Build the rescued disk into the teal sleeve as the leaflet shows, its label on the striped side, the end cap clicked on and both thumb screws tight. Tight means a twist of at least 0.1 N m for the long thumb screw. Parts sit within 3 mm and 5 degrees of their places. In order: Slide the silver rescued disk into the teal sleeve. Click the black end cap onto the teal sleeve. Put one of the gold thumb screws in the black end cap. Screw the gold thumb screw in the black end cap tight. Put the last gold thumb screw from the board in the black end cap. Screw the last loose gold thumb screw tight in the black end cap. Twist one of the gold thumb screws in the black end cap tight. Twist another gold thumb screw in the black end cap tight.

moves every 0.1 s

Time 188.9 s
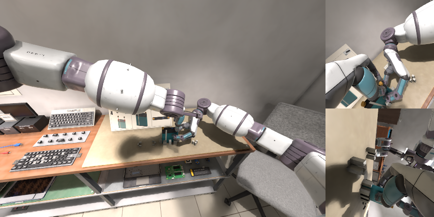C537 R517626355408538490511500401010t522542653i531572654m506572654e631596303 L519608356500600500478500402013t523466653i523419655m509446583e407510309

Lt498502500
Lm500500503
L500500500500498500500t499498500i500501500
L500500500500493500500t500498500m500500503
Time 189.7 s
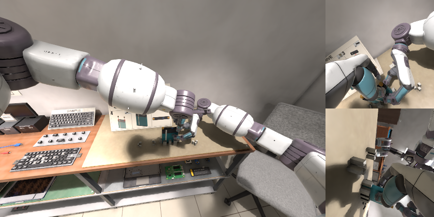C537 R517626355408538490511500401010t522542653i531572654m506572654e631596303 L519608356501600500514499401014t521466653i523417655m508446592e414510311

L500500499500472501500
L500500500500479501500
L500500500500487501500
L500500500
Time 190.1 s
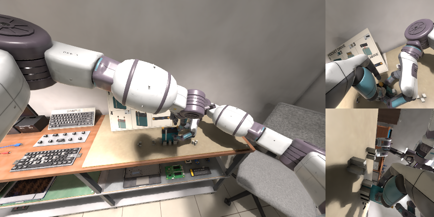C537 R517626355408538490511500401010t522542653i531572654m506572654e631596303 L519608356501600500539499408014t521466653i523417655m508446593e422511314

hold
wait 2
L500502500t500498500i500502500
Lt500493498i501508498m500500498
L500502500t500497500i500503500m500499500
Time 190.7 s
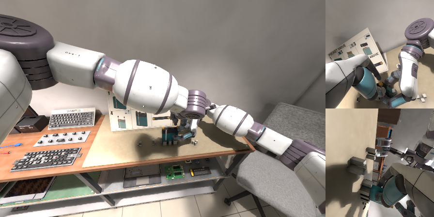C537 R517626355408538490511500401010t522542653i531572654m506572654e631596303 L519608356500600500539499408013t521465653i523418655m508446593e423511314

Lt500497500i500504500
Li500502501
Lt500497500i501504500
Lt500496500i501505500
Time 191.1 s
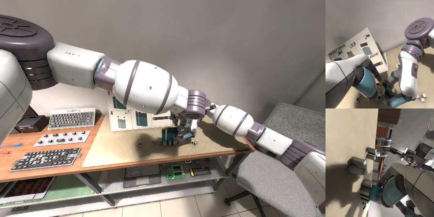C537 R517626355408538490511500401010t522542653i531572654m506572654e631596303 L519608356500600500539499408006t522461653i524424655m508445593e423511314

Li501505500
Lt500497500i500504500
Lt499500500i500502500
Lt501488497i502512496m500501498
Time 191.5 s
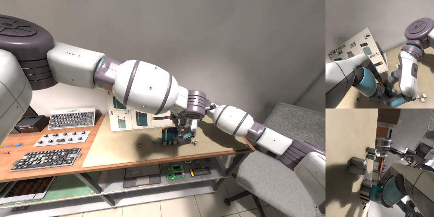C537 R517626355408538490511500401010t522542653i531572654m506572654e631596303 L519608356500600500539499408001t521458653i524428655m508445593e423511314

Lt502476491i504523490m500501496
Lt504469487i506530486
L500500500500502500500m501500496
L500500500500510500500t504470487i506530486m501500496
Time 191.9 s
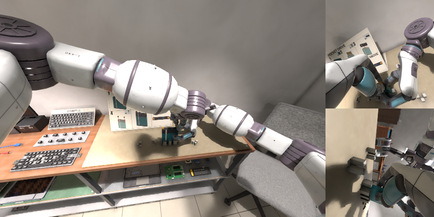C537 R517626355408538490511500401010t522542653i531572654m506572654e631596303 L519608356500600500537500407000t521456652i524430654m509446588e423511314

L500500500500521500500t504470488m500500496
L500500501500529500500m500500496
L500500501500532499500e470495491
L501500501500525499500m500500496
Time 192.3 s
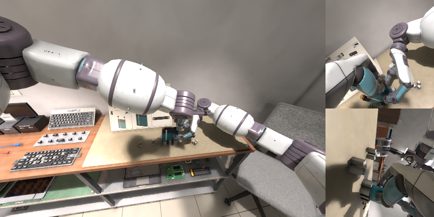C537 R518626355408538490511500401010t522542653i531572654m506572654e632595302 L519608356499600500499500400000t524456653i524430655m509446583e415509311

L501500500500516499500
L501500500500511499500t500470487m500499497
L500500500500509499500
L500500500500509499500
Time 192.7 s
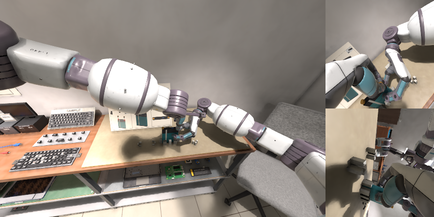C537 R517625355408538490511500401010t522542653i531572654m506573654e632596302 L519608356500600500484500401000t524456653i524430655m509445580e410509309

L500500501500508499500
L500500501499506500500
hold
Lt498471488m500499499
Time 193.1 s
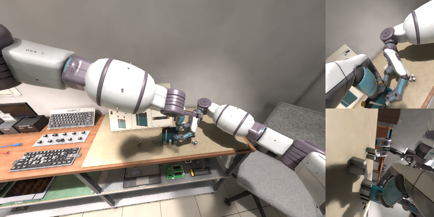C537 R517625355408538490511500401010t522542653i531572654m506572654e632596302 L519608356500600500477500403000t525456653i524430655m509445580e408509308

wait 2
Lt499485495i503516494
Lt501500500i500501500m500501500
Lt500501500i500499500
hold
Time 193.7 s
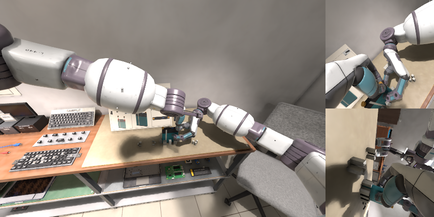C537 R517625355408538490511500401010t522542653i531572654m506572654e631596302 L519607356500600500477500403001t525458653i524428655m509444579e408509308

Lt499500499i500500499
Lt499500500i500499500
Lt499504500i499495500m500500501
Lt498509500i499490500m500501506
Lt498509500i499490500m500501505
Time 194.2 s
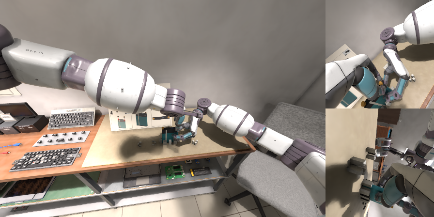C537 R517625355408538490511500401010t522542653i531572654m506572654e631596302 L519608356500600499477499403011t524464653i523420655m509446583e408509308

Lt497505500i499494500m500501509
hold
Lm500500506
L500500500500497500500t499499500i500501500
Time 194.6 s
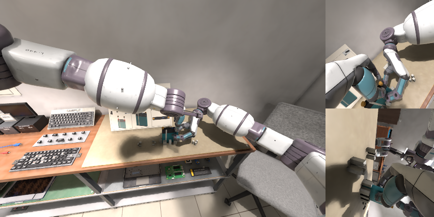C537 R517625355408538490511500401010t522542653i531572654m506572654e631596302 L519608356500600499477499403016t521467653i523416655m509446591e408509308

L500500500500492500500t500499500m499500503
L500500500500485500500m499499502
L500500500500476500500i500501500
L500499500500470500500
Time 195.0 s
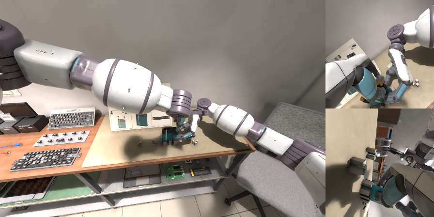C537 R517625355408538490511500401010t522542653i531572654m506572654e632596302 L519607356501600499503499400015t521467653i523417655m508446593e412509310

L501499500500468501500
L501499500500472501500
L501500501500479501500
L500500500500488501500
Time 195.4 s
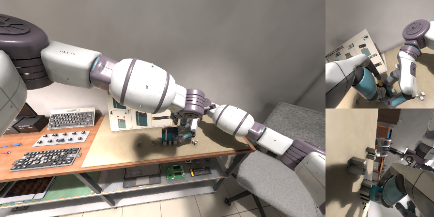C537 R517625355408538490511500401010t522542653i531572654m506572654e631596302 L519607356501600499537499407015t521467653i523417655m508445593e421510313

L499500500500494501500
hold
hold
hold
L500502501t500498500i500502500
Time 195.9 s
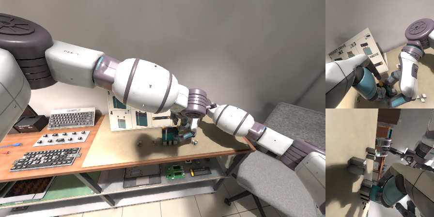C537 R517625355408538490511500401010t522542653i531572654m506572654e631596302 L519607356501600499539499408015t521467653i523417655m508445593e423510314

Lt501495499i501506499m500500499
L499502500t500500501i500501500m501500500
Lt500498500i500503500
Lt499497501i500503501m500500501
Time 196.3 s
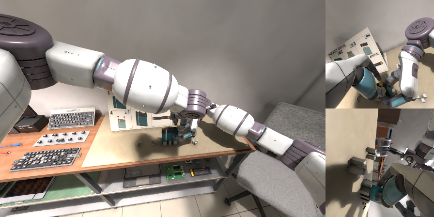C537 R517625355408538490511500401010t522542653i531572654m506572654e631596302 L519608356500600499539499408011t522465653i523420655m509445593e423511314

Lt500495500i501504500
Lt500495500i501505500
Lt500495500i501506500
Lt500495500
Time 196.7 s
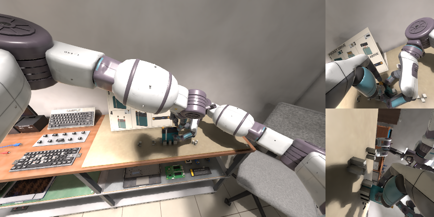C537 R517625355408538490511500401010t522542653i531572654m506572654e631596302 L519608356500600499539499408002t522459653i524427655m508445593e423511314

Lt500501500i500506500
Lt501490497i502511497m500500499
Lt502475491i504524490m500501496
Lt505462483i507535481
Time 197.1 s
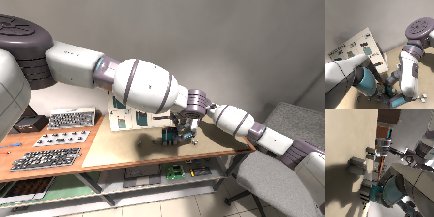C537 R517625355408538490511500401010t522542653i531572654m506572654e631596302 L519608356500600499539499408000t521458653i525430655m508445593e423511314

L500500500500502500500t505461482i507535481m500500496
L500500501500512500500t505461482i507536481m500500496
L500500501500523500500m500500496e480495493
L500500501500533500500m500500496
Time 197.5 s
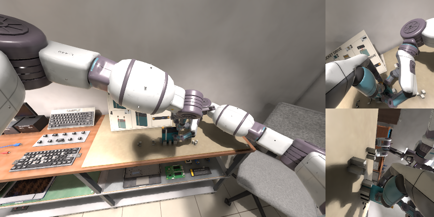C537 R517625355408538490511500401010t522542653i531572654m506572654e631596302 L519608356500600499525499403000t522456653i525430655m508446586e419510313

L500500501500537499500m500500496
L501500501500536499500
L501500500500531498500t506466485i507534483m500500496e471501489
L502500500500520499500t507466485i506533483
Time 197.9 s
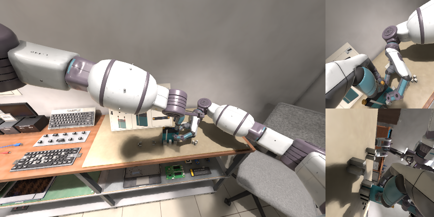C537 R518626355408538490511500401010t522542653i531572654m506573654e632596302 L519608357499600500482499402000t520454652i525432654m509446582e408510309

Lt506464483i507534481m500499497
R501500501 L501501500500497500500
Lm500499499
hold
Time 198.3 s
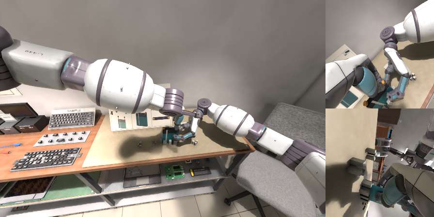C537 R518626355408538490511500401010t522542653i531572654m506573654e632596302 L518608357499600499476499403000t524455653i525434654m509445579e407509308

hold
hold
L502500501500500500500t500464483i506530484
hold
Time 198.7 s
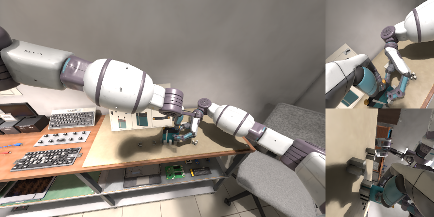C537 R518626355408538490511500401010t522542653i531572654m507573654e632596302 L517608357499600498476498403000t527453652i525436653m509445579e407509308

hold
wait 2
Lt498479492i503517492
Lt500498499i500502499
Lt500501500i500499500
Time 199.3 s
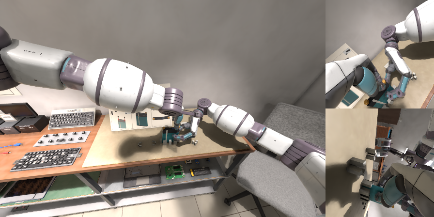C537 R518626355408538490511500401010t522542653i531572654m507573654e632596302 L517608357498600498477498403000t527454653i525436653m509445579e407509308

hold
Lt501500500i500499500
Lt501501500
Lt501504500i500496500
Lt498509500i498489500m500501506
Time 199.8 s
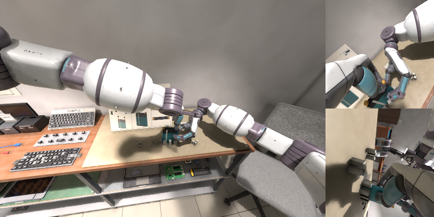C537 R518626355408538490511500401010t522542653i531572654m507573654e632596302 L517608357498600499476498403000t526457653i525432653m509445579e407509308

Lt496513500i497483501m500501505
Lt496509500i498484501m500501509
R501500500 Lt497504500i499493501
Lt499500500i500500501m500499505
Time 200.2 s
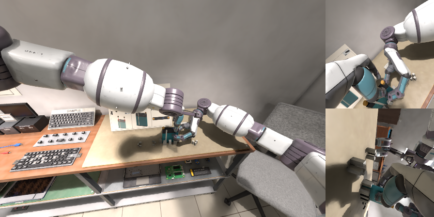C537 R518626355408538490511500401010t523542653i531572654m507573654e631596302 L518608357499600499476498403018t522468653i523414655m509446588e407509308

L501500500500499500500t499498500i500503500m500499505
L503499499501496499500t500494499m500500503
L504498499501489499500t499499501m500500502
L504498499501479499500t500499500i500503500
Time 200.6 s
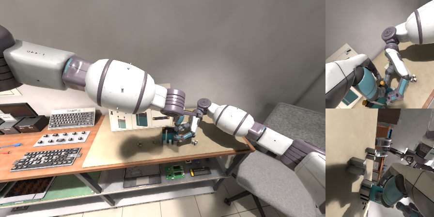C537 R518626355408538490511500401010t523542653i531572654m507573654e632596302 L518608357499600499480499402013t522465653i523417655m509446592e408510309

L504498499500471500500t500495499i501508499m500500497
L504498499500466500500t500501500i500500501m500500501
L504498499501468500500i500497500e533498510
L503499500501475501500
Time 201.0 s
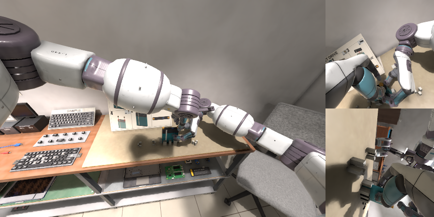C537 R517626355408538490511500401010t523542653i531572654m507573654e631596302 L520607356501600500520499402011t521464653i523420655m509446592e419510313

R501500500 L501500500500484501500
hold
hold
hold
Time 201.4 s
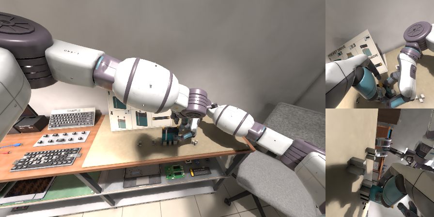C537 R518626355408538490511500401010t523542653i531572654m507573654e632596302 L520606356501600500538500407014t521466653i523418654m509446593e424510314

hold
L500502500t500498500
L498504500t500499500
L497505499500499501500t500493499i500505499m500500498
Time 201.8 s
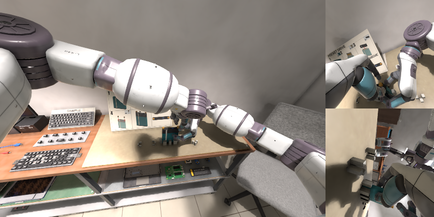C537 R517626355408538490511500401010t523542653i531572654m507573654e632596302 L519607356501600500538500407013t521465653i523418654m509446593e424510314

L497504499t500499500i499500500m500500499
Lt500497500i500502500
L500501500t500497501i500502501m500500501
hold
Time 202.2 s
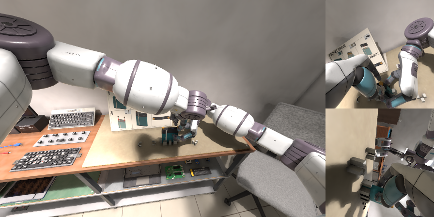C537 R518626355408538490511500401010t523542653i531572654m507573654e632596302 L519608356500600500539500408007t521461653i523421655m509446593e424511314

Lt500496500i500504500
Lt500494500i501506500
hold
Lt500500499i501505500
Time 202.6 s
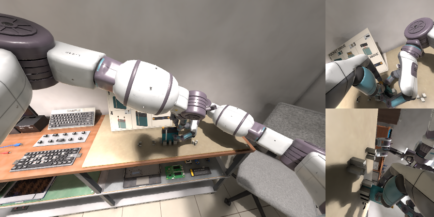C537 R518626355408538490511500401010t523542653i531572654m507572654e632596302 L519608356500600500538500408001t521457654i524426655m509446593e424511314

Lt500501499
Lt501485496i502512496m500500498
Lt503472491i504522491m500501496
Lt504464485i505530485
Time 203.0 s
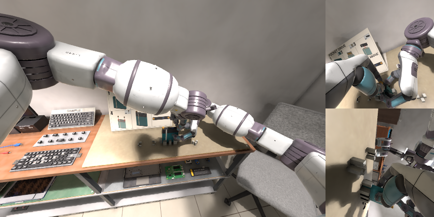C537 R518626355408538490511500401010t523542653i531572654m507572654e632596302 L519608356500600500539500408000t521455653i525429655m509446590e424511314

Rt503531487 L501500500500502500500m500500496
L501500501500511500500i504531485m500500496
L500500501500522500500m500500496
L500500501500531500500m500500496
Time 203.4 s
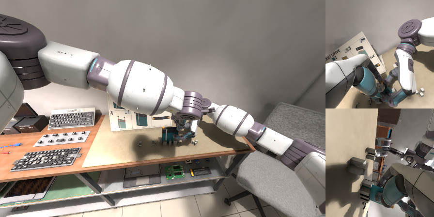C537 R517626355408538490511500401010t522542653i531572654m506572654e631596302 L519608356500600500525500403000t522454653i525429655m509446586e420510313

L500500500500536499500
L501500501500535499500t505467486m500500496e467498488
L502500500500530499500t509473489i504526488m500500496
L503500500500518499500t508469487i505529486m500499497
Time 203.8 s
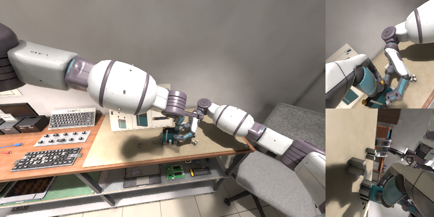C537 R518626355408538490511500401010t522542652i531572654m507573654e632596303 L519609357499600500477500403000t521454653i525430654m509446580e409510309

Lt507468486m500499498
Lm500498499
L503501500501502499500m500499499
hold
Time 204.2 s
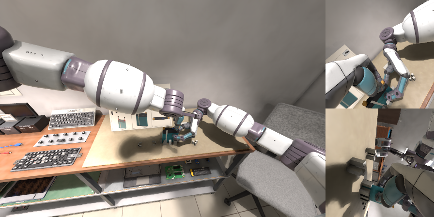C537 R518626355408538490511500401010t522542652i531572654m507573654e632596302 L518609356499600500474500403000t522454653i524431654m509444579e407510309

hold
L501500501500500500500
hold
hold
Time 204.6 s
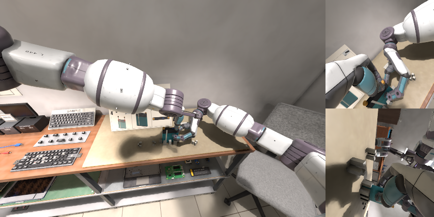C537 R518626355408538490511500401010t522542652i531572654m507573654e632596302 L518609357499600499475499403000t523454653i525431654m509444578e407509308

hold
L500500500500500500500
hold
hold
Lt501468486i505525488
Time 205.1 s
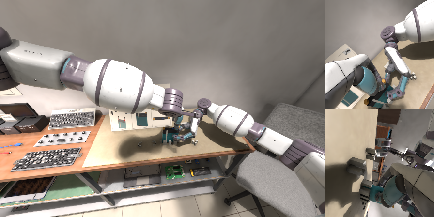C537 R518626355408538490511500401010t522542652i531572654m507573654e632596303 L517609357499600498476498403000t527452653i525434653m509444578e407509308

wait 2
Lt499480493i503515494
Lt500497499i501503499
Lt500501500i500499500
hold
Lt501500500i500499500
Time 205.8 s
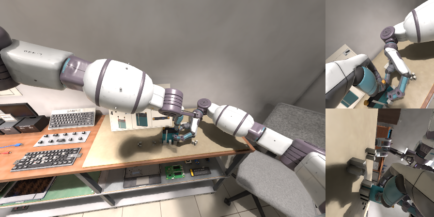C537 R518626355408538490511500401010t522542652i531572654m507573654e632596302 L517608357499600499475499403000t525455653i525432654m509444578e406509308

Lt501500500
Lt502503499i500497499
Lt500510499i499490500m500500502
Lt498515499i497483500m500502509
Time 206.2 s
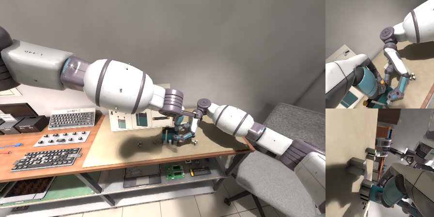C537 R517626355408538490511500401010t522542652i531572654m506573654e631596302 L518609357499600499475499403006t525461653i524424653m509444580e407509308

Li498485501m500501506
Lt497504500i499494501m500501509
Lt498499501i500501501m500500506
Lm500500503
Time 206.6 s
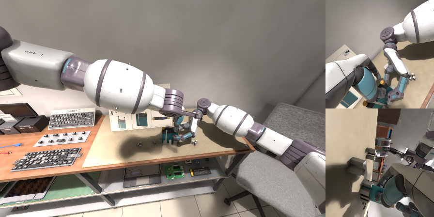C537 R518626355408538490511500401010t522542652i531572654m506573654e631596303 L518609356499600499475499403018t522468653i523414655m509446590e407509308

Li500502500m500500503
L501500500500499500500t500498500
L502498500501495499500t500497500i500502500
L499495499501489499500t500499500i500501500
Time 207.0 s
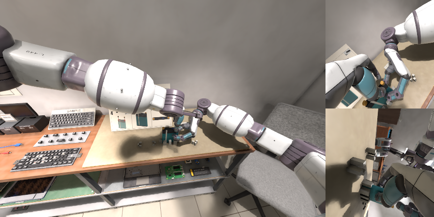C537 R518626355408538490511500401010t522542652i531572654m506573654e631596302 L518608357500600499478499403014t522466653i523416655m509446592e407509308

L492493498501480499500t500498500i500502500
L483492498500472500500t499501500i500501500
L474495496500468500500
Rt505531487 L468499496500470501500
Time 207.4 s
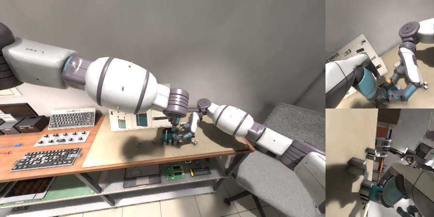C537 R517626355408538490511500401010t522542652i531572654m506573654e631596302 L510605355501600500517500401014t521466653i523418655m509446592e408509309

L466503496500475501500e496496498
L470505497500482501500
L479505498500490501500
L488504499
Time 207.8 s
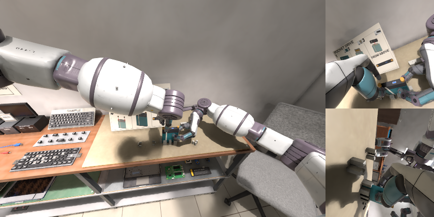C537 R518626355408538490511500401010t522542653i531572654m506573654e632596302 L500606354501600501538500407014t521466653i523418655m509446592e406508307

hold
hold
hold
L499502499t500499500
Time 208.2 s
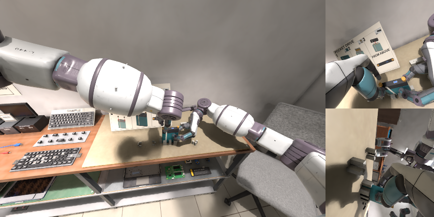C537 R518626355408538490511500401010t522542653i531572654m506573654e632596302 L499607354501600501538500407014t521466653i523418655m509446592e405508307

L497503499t501495499i501504499
L497503499499499500500t500498500i500501500
L498503499t500496499i500503499
L499502499t501488497i502512497m500500497
